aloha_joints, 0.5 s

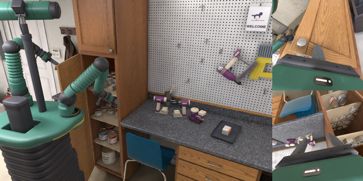R joints 72 43 56 145 -155 43 128, 485 -323 1223, 70 -17 -69, 23 97 0, 84. L joints 51 -11 27 115 54 76 -98, 433 128 1528, 37 -63 -68, 86 51 0, 0. Torso joints 941. Base. Camera -923 -984 1989, 87 29 -39, 31 -95 -2
[0.884, -0.195, 0.469, 2.008, 0.946, 1.330, -1.708, 0.00, 1.253, 0.757, 0.984, 2.523, -2.706, 0.743, 2.234, 0.76, 0.941, 0.000, 0.000, 0.000]

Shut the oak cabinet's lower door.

[0.794, -0.295, 0.593, 2.088, 1.072, 1.114, -1.541, 0.00, 1.251, 0.758, 0.984, 2.523, -2.706, 0.743, 2.234, 0.76, 0.941, 0.000, 0.000, 0.000]
